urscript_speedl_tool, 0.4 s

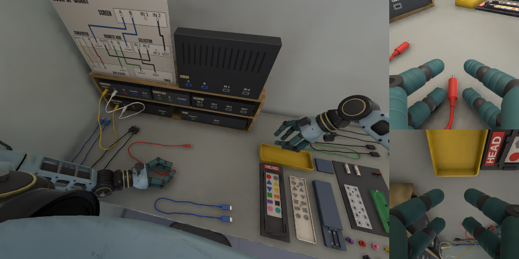R 320 501 309, -49 86 11, -22 0 -98, 20, tips 19 -18 131, 19 18 131, -19 18 131, -19 -18 131. L -97 592 225, 90 31 30, 32 0 -95, 20, tips 19 18 131, 19 -18 131, -19 -17 131, -19 18 131. Base. Head 17 54. Camera 1421, 0 81 58, 100 0 0

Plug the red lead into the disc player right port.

speedl(in_tool([0.000, 0.000, 0.000, 0.00, 0.00, 0.00]), a=5) # right
rq_move(208) # right
set_thumb([0.000, 0.000, 0.000]) # right
set_index([0.000, 0.000, 0.000]) # right
set_middle([0.000, 0.000, 0.000]) # right
set_ring([0.000, 0.000, 0.000]) # right
speedl(in_tool([0.000, -0.001, 0.003, 0.00, 0.00, 0.00]), a=5) # left
rq_move(219) # left
set_thumb([0.000, -0.006, 0.000]) # left
set_index([0.000, 0.008, -0.001]) # left
set_middle([0.000, 0.007, 0.000]) # left
set_ring([0.000, -0.007, 0.000]) # left
set_base([0.000, 0.000, 0.000])
set_head([0.00, 0.00])
